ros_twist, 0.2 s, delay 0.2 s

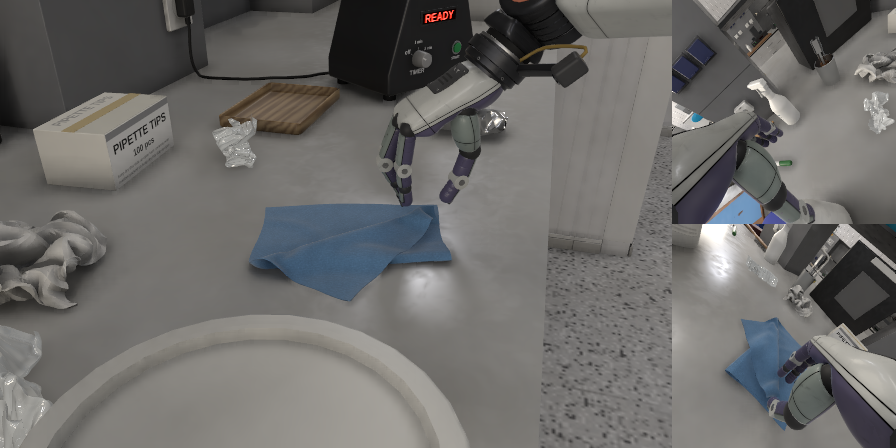R 416 -674 44, 4 2 -100, 90 43 4, 30, tips 15 25 122, 21 70 123, 4 70 123, -13 71 120, -28 72 108. L 565 -95 226, 0 0 -100, -100 0 0, 93, tips 15 10 122, 21 -103 119, 4 -105 123, -13 -106 119, -28 -102 98. Camera 320 -94 326, 28 -83 -48, -95 -31 -2

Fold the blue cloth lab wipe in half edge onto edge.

right_twist: {linear: {x: 0.017, y: 0.051, z: 0.044}, angular: {x: 0.01, y: -0.03, z: -0.71}}
right_gripper: {position: 0.031}
right_thumb: {thumb_x: 0.000, thumb_y: 0.000, thumb_z: 0.000}
right_index: {index_x: 0.000, index_y: 0.000, index_z: 0.000}
right_middle: {middle_x: 0.000, middle_y: 0.000, middle_z: 0.000}
right_ring: {ring_x: 0.000, ring_y: 0.000, ring_z: 0.000}
right_little: {little_x: 0.000, little_y: 0.000, little_z: 0.000}
left_twist: {linear: {x: 0.000, y: 0.000, z: 0.000}, angular: {x: 0.00, y: 0.00, z: 0.00}}
left_gripper: {position: 0.093}
left_thumb: {thumb_x: 0.000, thumb_y: 0.000, thumb_z: 0.000}
left_index: {index_x: 0.000, index_y: 0.000, index_z: 0.000}
left_middle: {middle_x: 0.000, middle_y: 0.000, middle_z: 0.000}
left_ring: {ring_x: 0.000, ring_y: 0.000, ring_z: 0.000}
left_little: {little_x: 0.000, little_y: 0.000, little_z: 0.000}
